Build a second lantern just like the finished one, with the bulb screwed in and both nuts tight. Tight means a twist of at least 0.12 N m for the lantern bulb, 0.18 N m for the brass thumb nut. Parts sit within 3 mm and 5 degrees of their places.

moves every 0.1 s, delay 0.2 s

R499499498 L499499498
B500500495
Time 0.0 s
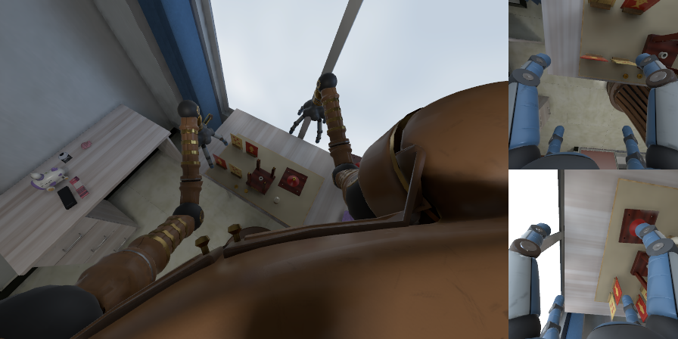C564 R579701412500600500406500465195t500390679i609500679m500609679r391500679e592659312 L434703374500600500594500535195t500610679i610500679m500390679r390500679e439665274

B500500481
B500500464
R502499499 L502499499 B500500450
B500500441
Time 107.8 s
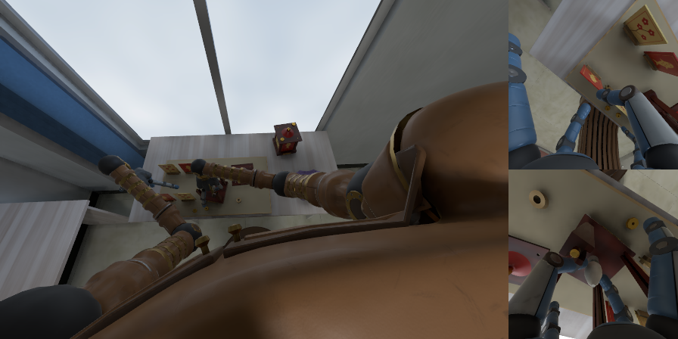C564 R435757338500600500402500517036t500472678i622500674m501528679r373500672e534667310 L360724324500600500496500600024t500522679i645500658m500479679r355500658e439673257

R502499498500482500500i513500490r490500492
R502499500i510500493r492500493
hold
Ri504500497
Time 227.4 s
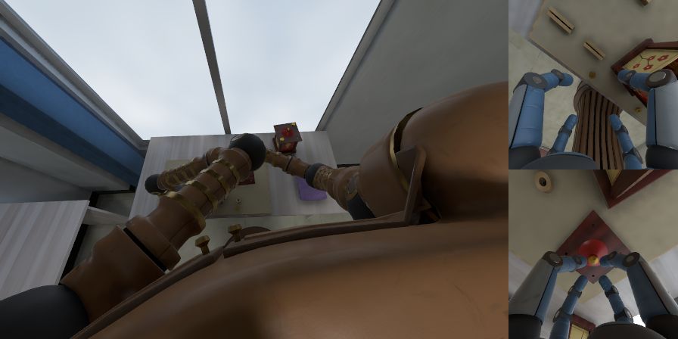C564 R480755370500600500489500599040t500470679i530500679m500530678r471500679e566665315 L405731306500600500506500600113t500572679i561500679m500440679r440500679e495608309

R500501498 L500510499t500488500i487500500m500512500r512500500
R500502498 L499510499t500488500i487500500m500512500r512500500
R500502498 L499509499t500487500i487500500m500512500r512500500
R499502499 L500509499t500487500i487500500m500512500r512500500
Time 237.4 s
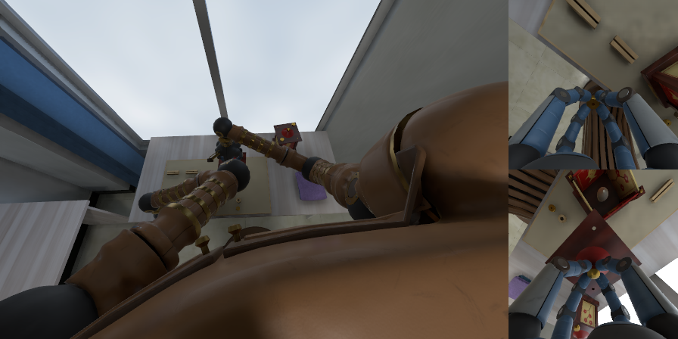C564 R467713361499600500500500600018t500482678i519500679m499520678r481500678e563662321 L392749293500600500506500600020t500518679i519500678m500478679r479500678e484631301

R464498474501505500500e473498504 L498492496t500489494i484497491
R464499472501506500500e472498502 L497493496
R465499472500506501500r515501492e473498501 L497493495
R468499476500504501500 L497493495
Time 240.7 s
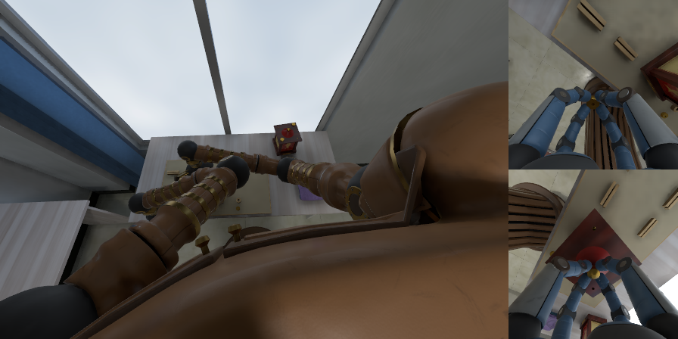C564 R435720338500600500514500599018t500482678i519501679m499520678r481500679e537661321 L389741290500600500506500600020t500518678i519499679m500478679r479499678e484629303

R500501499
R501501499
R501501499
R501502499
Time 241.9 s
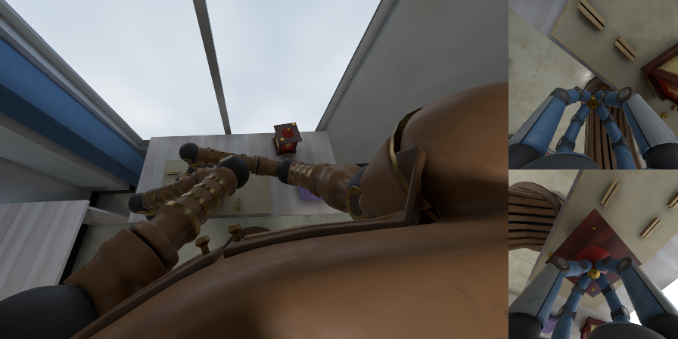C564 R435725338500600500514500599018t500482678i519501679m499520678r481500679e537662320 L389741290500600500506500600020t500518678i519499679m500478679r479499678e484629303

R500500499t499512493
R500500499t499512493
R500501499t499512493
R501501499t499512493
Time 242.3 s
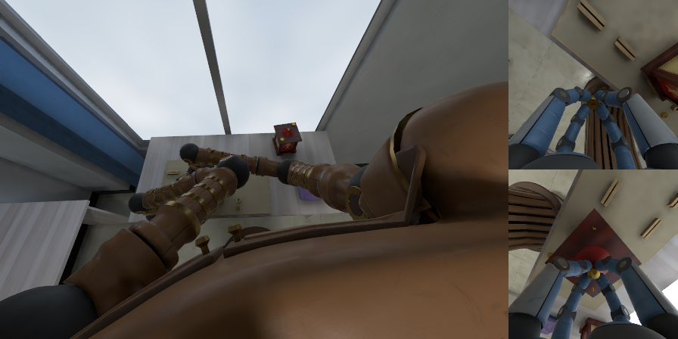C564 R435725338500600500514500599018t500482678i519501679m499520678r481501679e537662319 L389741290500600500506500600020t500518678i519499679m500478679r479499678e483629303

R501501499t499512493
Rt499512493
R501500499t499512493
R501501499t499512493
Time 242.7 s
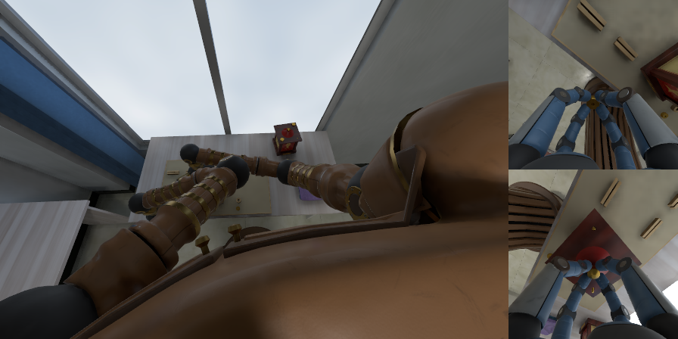C564 R435726338500600500514500599018t500482678i519501679m499520678r481501679e537663319 L389741290500600500506500600020t500518678i519499679m500478679r479499678e483629303

Rt499512493
R501499499t499512493
Rt498512493
Rt498512493
Rt498512493
Rt498512493 Lt499490495
Rt498512493
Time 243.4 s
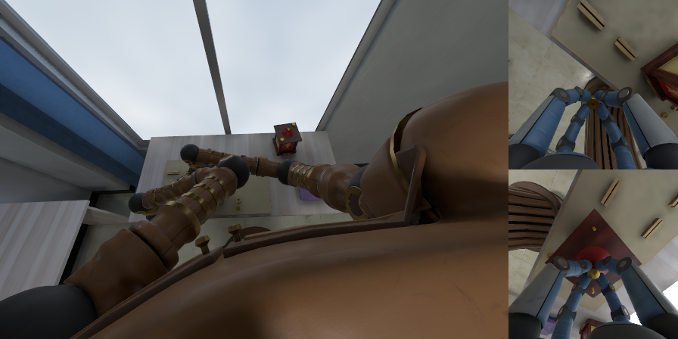C564 R435727338500600500514500599018t500482678i519501679m499520678r481501679e537663319 L389741290500600500506500600020t500518679i519499679m500478679r479499678e483629303

Rt499510494i485501492m501483490r511501494
Rt499504498i494500497m500493496r505501498
Rt500499500i501500500m500501500r499500500
Rt500499500i501500500r499500500 Lt499490495r517499491
Rt500498500i501500500m500501500r498500500 Lt499490495
Rt500498500i502500500m500502500r498500500 Lt499490495
Rt500496500i505500500m500504500r495500500 Lm499521488
Rt500493500i509500499m500508500r493500500
Rt500493500i507500499m500505500
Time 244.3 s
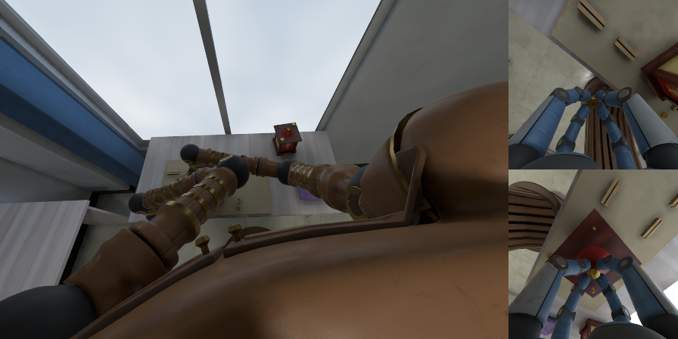C564 R435727338500600500514500599023t500479678i521500679m499522679r478501679e537663319 L389741290500600500506500600020t500518679i519499679m500478679r479499678e483629303

Ri504500500
hold
hold
R500499498
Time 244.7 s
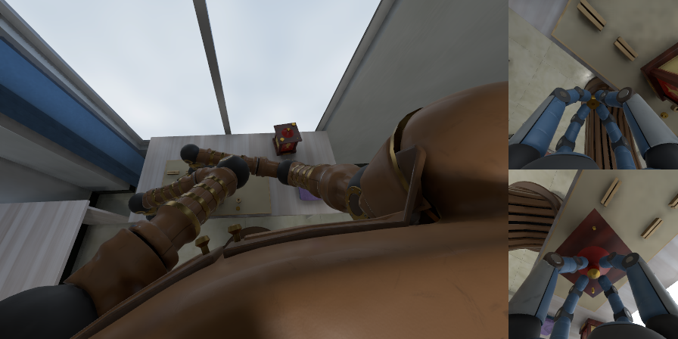C564 R435727338500600500514500599037t500472678i529500678m499528679r472501679e537663319 L389741290500600500506500600020t500518679i519499679m500479679r479499678e483629303

R500495498500498500500
R501489498500495500500
R501486499500493500500
R500486499500492500500
R500488500500491500500
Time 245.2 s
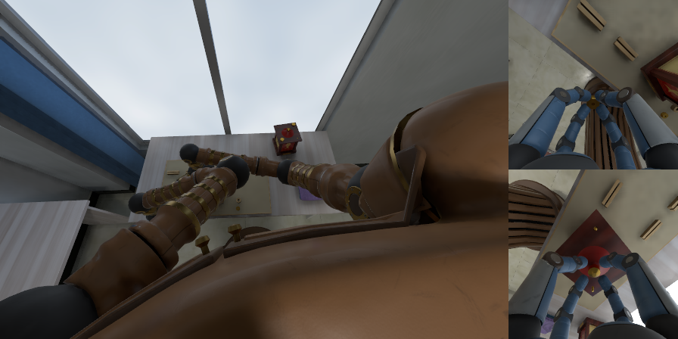C564 R435725338500600500510500599037t500472678i529500679m499528679r472501679e537662320 L389741290500600500506500600020t500518679i519499679m500479679r479499678e484629303

R500490500500490500500
R504491499500488500500
R508493498500487499500
R507496498500491499500 Le503508492
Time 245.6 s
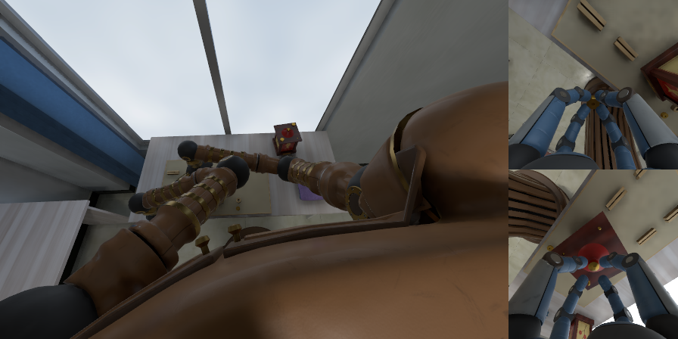C564 R435719338499600500494500600037t500472678i529500679m499528679r472501679e538660323 L389741290500600500506500600020t500518679i519499679m500479679r479499678e483629303

Le509518481
R501499499 Le510523475
Le508524473
Le507523472
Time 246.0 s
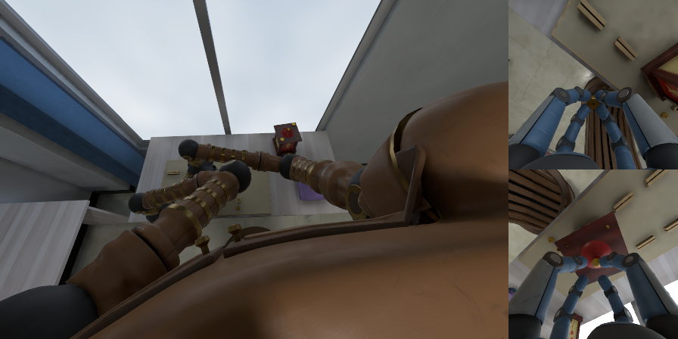C564 R437718338500600500483500599037t500472678i529500679m499528679r472501679e539660324 L389740290500600500506500600020t500518679i519500679m500479679r479499678e486633299

Le505523472
Lt499490494i485496491m498521488r518500490e503522472
Le501522472
Le500521471
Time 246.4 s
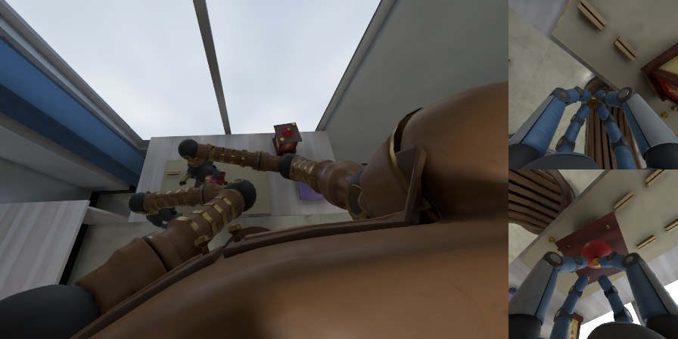C564 R437717338500600500484500599037t500472678i529500679m499528679r472501679e539660324 L389741290500600500506500600020t500518679i519499679m500479679r479499678e490645284

Le498521471
Le497520471
R506498498500496500500e506499503 L500496499501499500500e497514480
R516496496500489500500e515499503 L500490500501496500500t499490495i485498492r518499490e498503496
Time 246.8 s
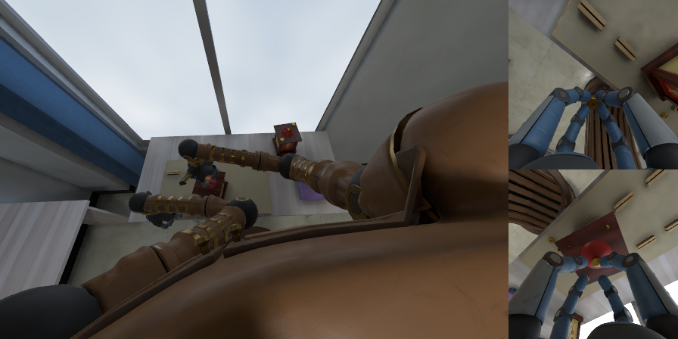C564 R437717338500600500484500599037t500472678i529500679m499528679r472501679e539660324 L389740291500600500506500600020t500518678i519499678m500479679r479500678e490654271

R523496494500484500500e522501502 L500486500500493500500e499496507
R526496493500483500500e524501501 L501484500500493500500e500494510
R526496492500483500500 L502485500500493500500e501494510
R525497490499483500500 L502486500500492500500e501493510
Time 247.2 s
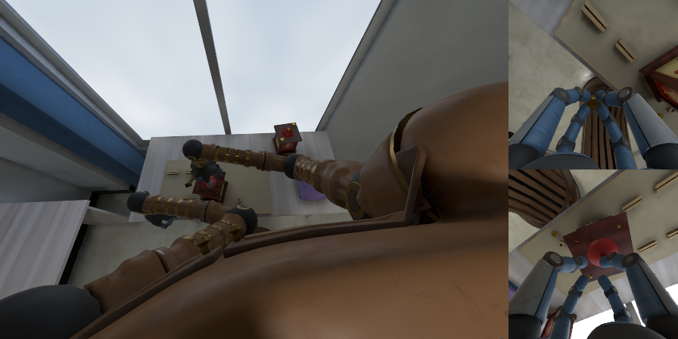C564 R443716337500600500470500595037t500472678i529500679m499528679r472501679e545660325 L389737291500600500500500600020t500518679i519499678m500479678r479500678e491654270

R523499488499483499500 L502487500500492500500
R522500486500483499500 L502487500500492499500
R521502484500483499500 L502488502500492499500
R521503483500483499500 L502489502500492500500
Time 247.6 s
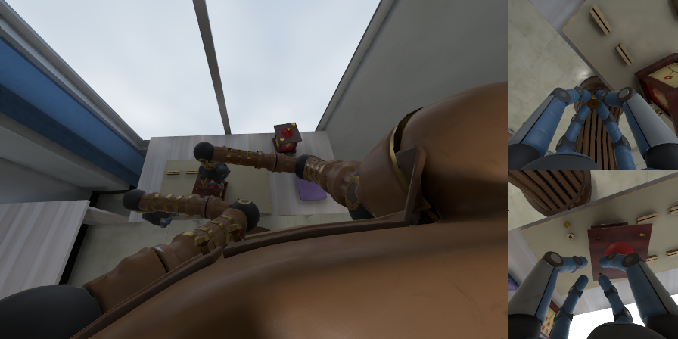C564 R453715332499600500446499584037t500472678i529500679m499528679r472501679e556661324 L389731291500600500489500599020t500518679i519499678m500479678r479500678e492651274

R522505482500483499500 L502491502500492500500
R523507481499482499500 L503492503500491500500
R522508482499483499500e520490510 L503493502499491500500
R520508482499483499500 L502495502500491500500e502497502
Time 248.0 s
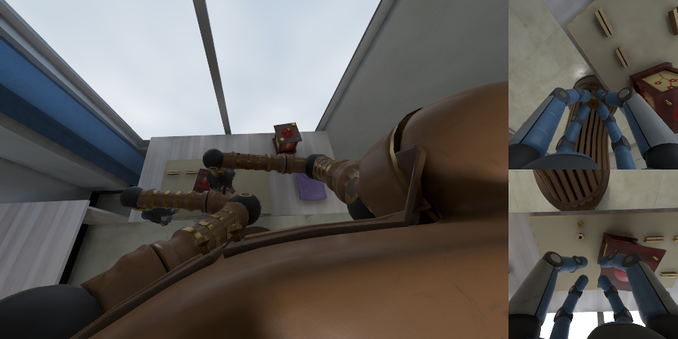C564 R462717325499600501426499567037t500472678i529500679m499528679r472501679e566660325 L390726292501600501476500597020t500518679i519499678m500479678r479500678e493647279

R519508484500483499500 L502497503500491500500e502500498
R519508483500483499500 L504498504500490500500
R517509484499483500500 L506498507500489500500
R514511487499483500500 L508498510500488500500
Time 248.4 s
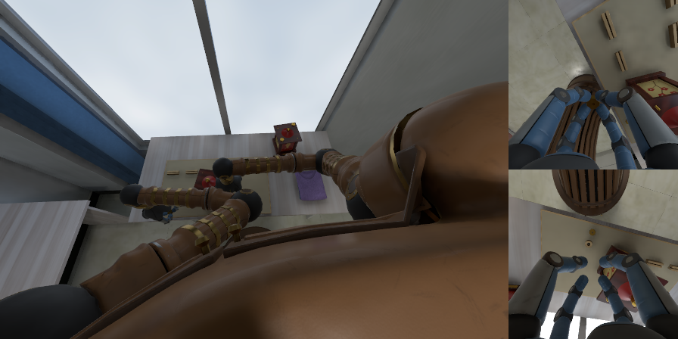C564 R472721318500600501411499545037t500472678i529500679m499528679r472501679e575655329 L391724294500600500463500593020t500518679i519499678m500479678r479500678e494645281

R510512490500483499500 L511498514500487500500e508489506
R506512492500483499500 L513498516500485500500e510495497
R502512495499483500500 L513498517500485500500e510499493
R499514496499483500500 L514498518500485500500
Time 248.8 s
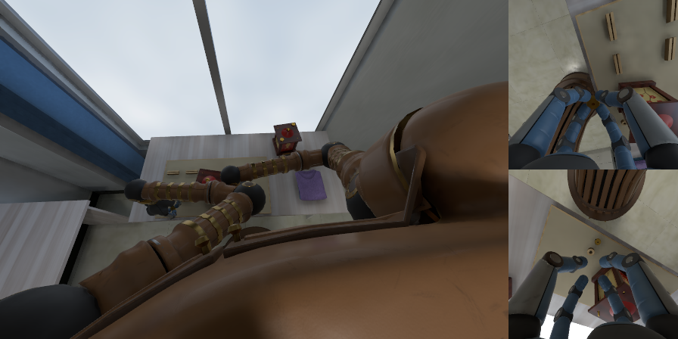C564 R478726312500600500402500520037t500472678i529500679m499528679r472501679e579650333 L395724299501600500446500584020t500518679i519499678m500479678r479500678e496639285

R498516496500483500500 L516498519500485500500t499490495r518498490e510473519
R498518497500483500500 L517499521500485500500e510466524
R497520499500483500500 L517499521500486500500
R496521498500483500500 L517499520500486500500
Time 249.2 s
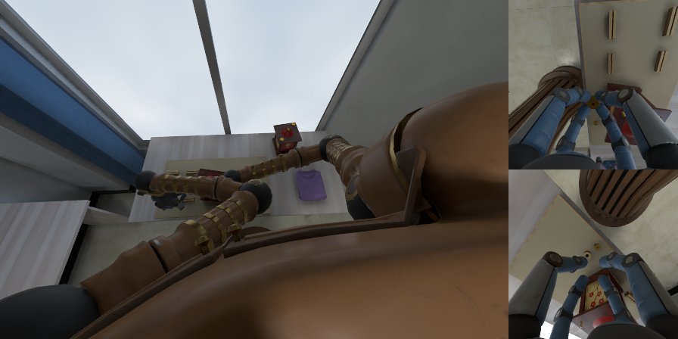C564 R478732311500600500400500494037t500472678i529500679m499528679r472501679e577646338 L401723307500600500428500569020t500518679i519499678m500479678r479500678e501633287

R496522497500483500500 L516499518500487500500
R496523498500483501500 L515499516500488500500
R496523499500483501500 L514499516500489500500
R497524499500483500500 L513499514500491500500
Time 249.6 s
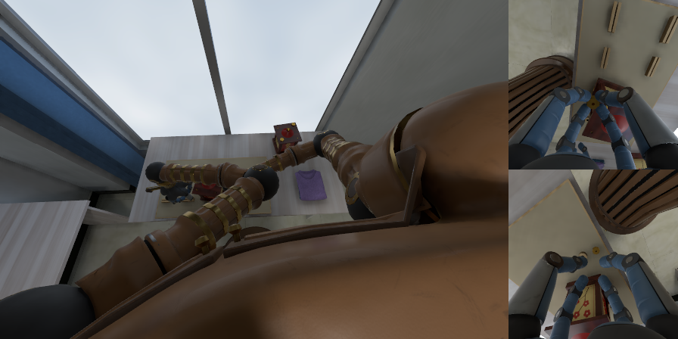C564 R477742310500600500405500467037t500472678i529500679m499528679r472501679e571644342 L409723316500600500414500552020t500518679i519499678m500479678r479500678e505622292

R496525498500484500500 L510499511500492500500
R496526497500485500500 L507499508500494500500
R497524497500488500500 L505499505501496500500
R499521497500491501500 L504499504501497500500e499493505
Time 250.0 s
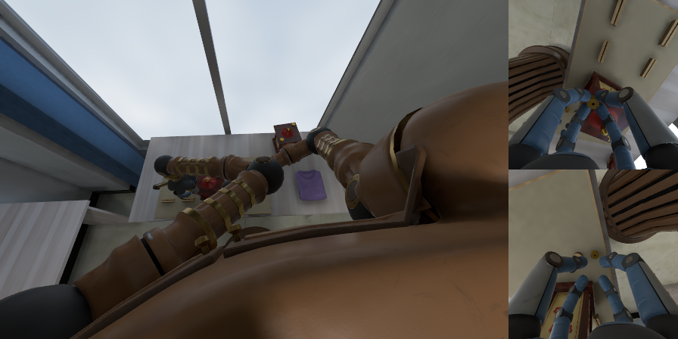C564 R475755310500600500419500442037t500472678i529500679m499528679r472501679e562643344 L415723323500600500407500537020t500518679i519499678m500479678r479500678e508615295

R499518497500493501500 L503500503500497500500e497489509
R499516498500495500500 L503502502500498500500e496487511
R498515499500496500500 L502503502500498500500e495488511
R499513499500496500500 L501503501500498500500e495490510
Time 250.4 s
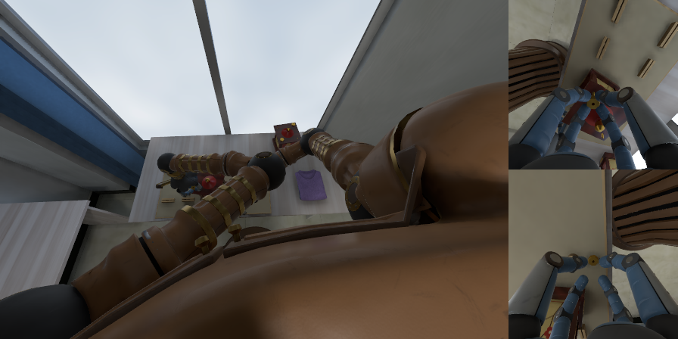C564 R474765309500600500427500431037t500472678i529500679m499528679r472501679e558645343 L417723326500600500405500533020t500518679i519499678m500479678r479500678e508610298

R499512499 L500504499e495494508
R499510499501499500500 L500504499500499500500e496497505
R499507499501499501500 L500503499e496498504
R499504499
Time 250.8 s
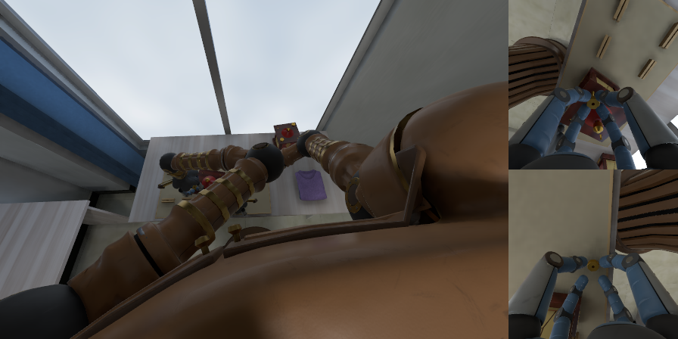C564 R474770309501600499431500428037t500472678i529500679m499528679r472501679e556646342 L418725326500600500405500531020t500518679i519499678m500479678r479500678e507607301

R499501498500500500500
L500500499t499490495i486498493
hold
hold
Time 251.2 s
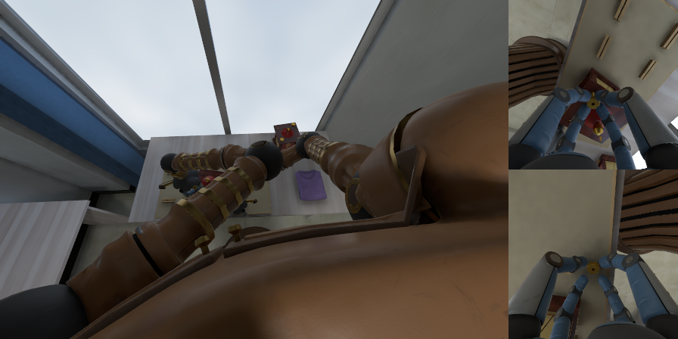C564 R474772309500600500431500427037t500472678i529500679m499528679r472501679e556647341 L418726327500600500405500530020t500518679i519499679m500479678r479500678e506607301

hold
hold
hold
R499500499 L499499498
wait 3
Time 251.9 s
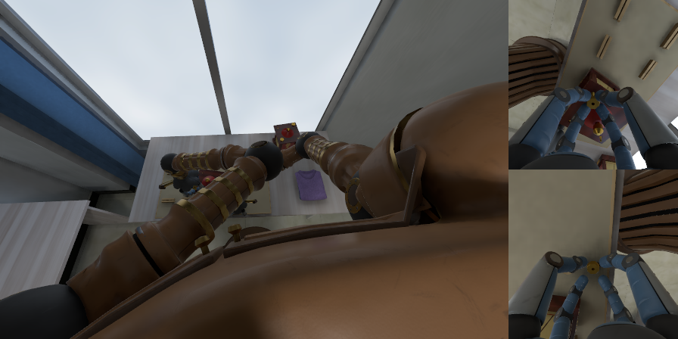C564 R474772309500600500431500427037t500472678i529500679m499528679r472501679e556647341 L418726327500600500405500530020t500518679i519500679m500479678r479500678e507607301

L499500498
L499502498
L499503498
L500503498
L500502498
L499502498
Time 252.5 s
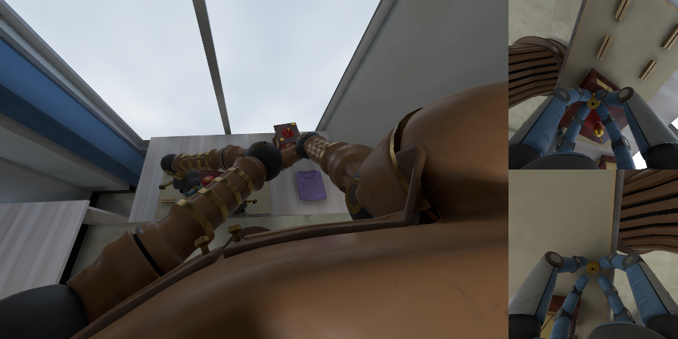C564 R474772309500600500431500427037t500472678i529500679m499528679r472501679e556647341 L418727326500600500405500530020t500518679i519500679m500479678r479500678e506607301

L499502499
L499501499
L500501498t499490495i485497492
L500501498
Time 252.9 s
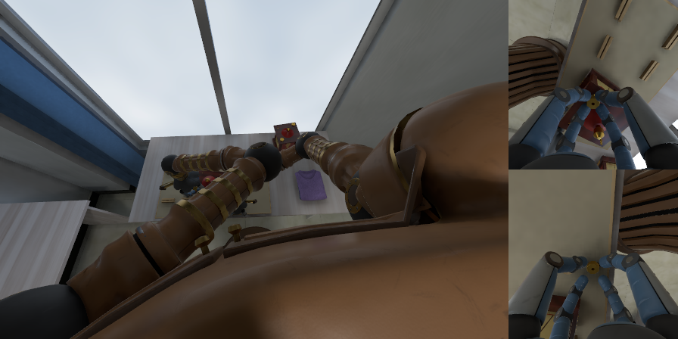C564 R474772309500600500431500427037t500472678i529500679m499528679r472501679e556647341 L418728326500600500405500530020t500518679i519500679m500479678r479500678e506608301

L500501499
L500501499
L500501499
L500501499
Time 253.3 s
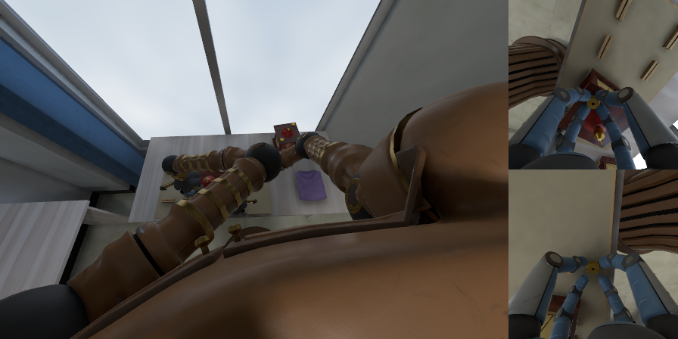C564 R474772309500600500431500427037t500472678i529500679m499528679r472501679e556647341 L418729326500600500405500530020t500518679i519500679m500479678r479500678e506608301

L500501499
L500501499
L500501499
hold
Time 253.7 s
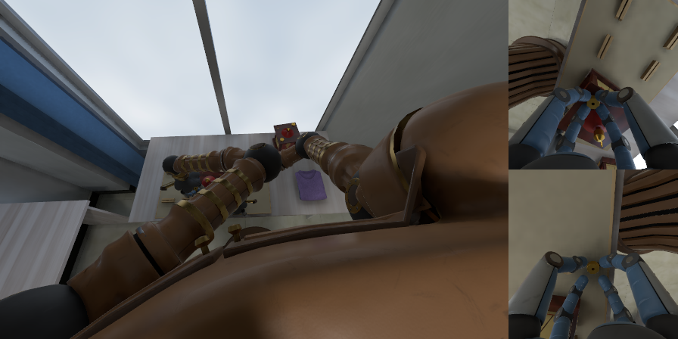C564 R474772309500600500431500427037t500472678i529500679m499528679r472501679e556647341 L418729326500600500405500530020t500518679i519500679m500479678r479500678e506609301

L500500499
hold
L500500499
L500501500
Le496498504
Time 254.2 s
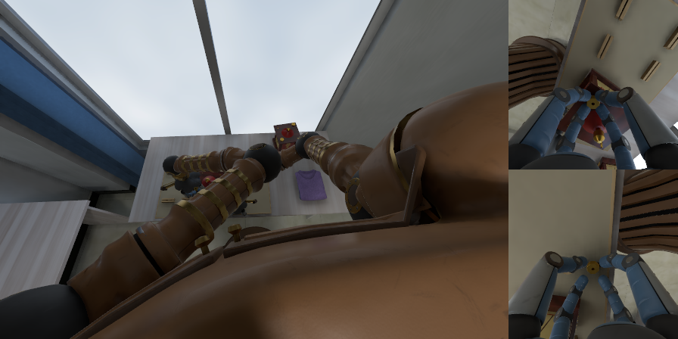C564 R474772309500600500431500427037t500472678i529500679m499528679r472501679e556647341 L418730326500600500405500530020t500519679i519500679m500479678r479500678e506609301

L499500499
L499500499
L500501498
L500501498
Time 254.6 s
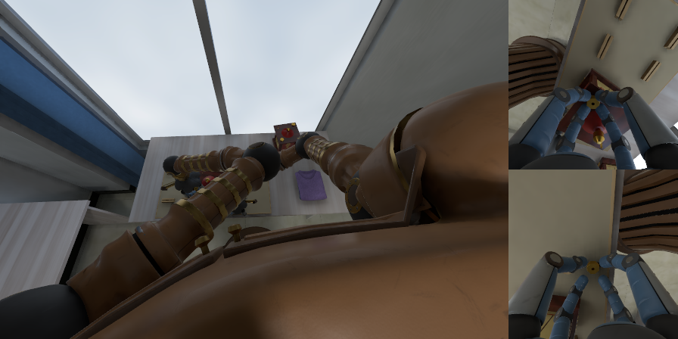C564 R474772309500600500431500427037t500472678i529500679m499528679r472501679e556647341 L418730327500600500405500530020t500519679i519500679m500479678r480500678e505608302

Lt499489495i484497492m498520489r517500491
hold
L500501498
hold
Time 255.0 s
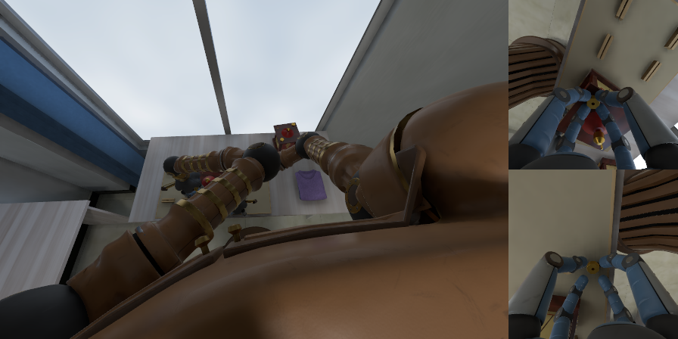C564 R474772309500600500431500427037t500472678i529500679m499528679r472501679e556647341 L418731326500600500405500530020t500519679i519500679m500479678r480500678e505609301

L500501498
L500499499
L500499499
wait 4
L500500499500501500500
L500500499500505500500
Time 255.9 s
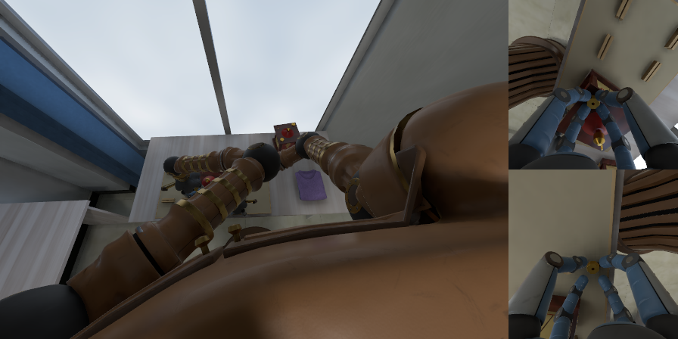C564 R474772309500600500431500427037t500472678i529500679m499528679r472501679e556647341 L418731326500600500405500530020t500518679i519500679m500479678r479500678e505609301

L500500499501510499500
L500501499501514499500
L500501499500518500500
L500500499500522500500
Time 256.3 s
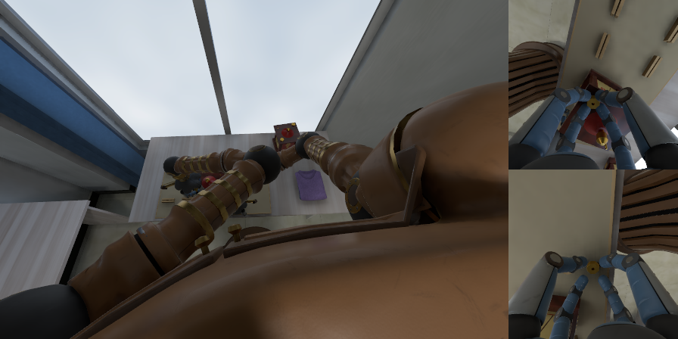C564 R474772309500600500431500427037t500472678i529500679m499528679r472501679e556647341 L418731326500600500410500543020t500518679i519499679m500479678r479500678e506611299

L500500499500524500500
L500501499500527500500
L500501499501529499500
L500500499501531499500
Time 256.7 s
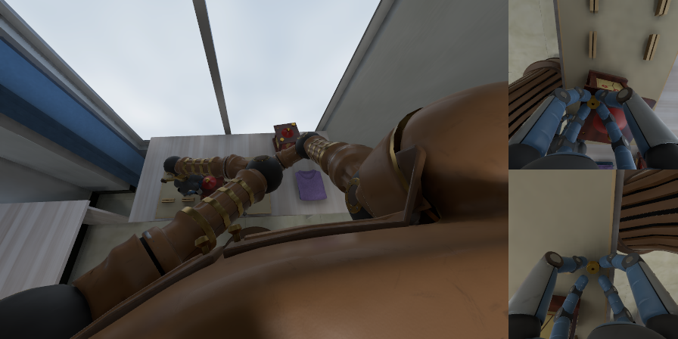C564 R474772309500600500431500427037t500472678i529500679m499528679r472501679e556647341 L418731327500600500431500572020t500518679i519499679m500479678r479500678e507618294

L500500499500532500500t499489493i484498491r517498490
L500501499500532500500
L500501499500531499500
L500500498500531499500
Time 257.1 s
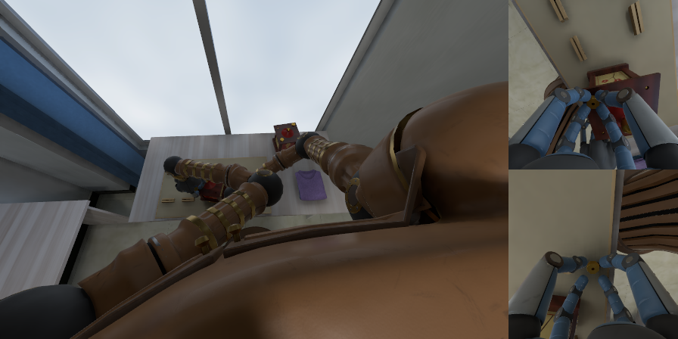C564 R474772309500600500431500427037t500472678i529500679m499528679r472501679e556647341 L418731327500600500467500594020t500518679i519499679m500479678r479500678e508624288

L500500498501532500500
L500500498501533500500
L500501498500532500500
L500501499500531499500
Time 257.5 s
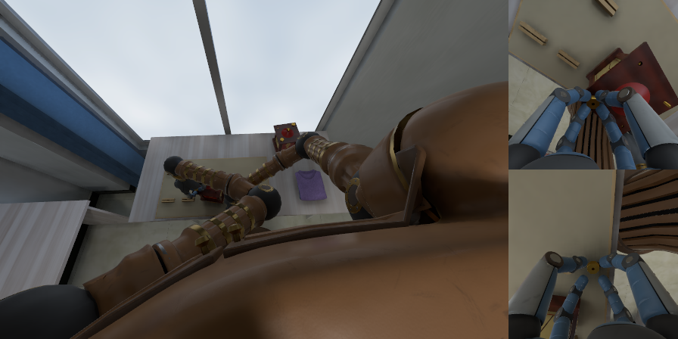C564 R474772309500600500431500427037t500472678i529500679m499528679r472501679e556647341 L418731327500600500515500599020t500518678i519500679m500479678r479500678e507633280

L500500499500532499500
L499500498501532499500
L499501498501531500500
L500501498500531500500
